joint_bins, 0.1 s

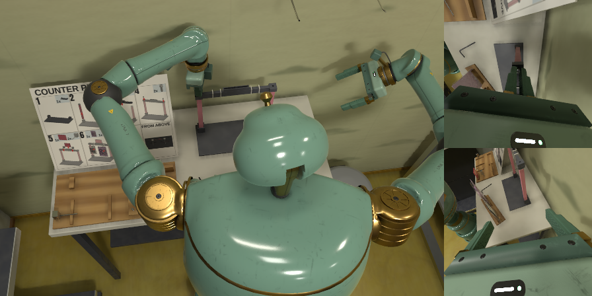R joints 77 50 -70 70 -78 94 70, 543 -237 230, -5 82 -57, 100 5 0, 110. L joints 102 40 -96 91 129 -107 -9, 520 213 230, 0 0 -100, 100 -7 0, 7. Torso joints 357. Base. Camera -277 90 1232, 51 3 -86, 6 -100 0

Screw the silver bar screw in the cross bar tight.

128 128 128 128 128 128 128 255 124 128 134 129 126 124 101 0 128 128 128 128
